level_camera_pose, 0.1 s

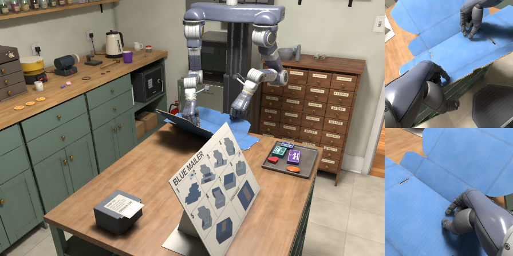R 13 787 1597, 33 94 -11, -41 4 -91, 3, tips 15 34 124, 16 60 126, 7 44 74, -10 40 66, -21 39 59. L 220 747 1632, -5 95 31, 65 -21 74, 34, tips 15 -13 124, 15 -80 126, 6 -44 74, -10 -40 66, -22 -39 60. Base. Camera 1685, -1 45 89, 100 2 0
R503697649533594489459504409003t500500500i500500500m500500500r500500500l500500500 L555687658495595531565479574034t500500500i500500500m500500500r500500500l500500500 B500500500

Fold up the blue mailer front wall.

R503698649533594490458505409009t500501500i498511502m500500499r500500499 L555687658495595531565479574033m500500499r500500499
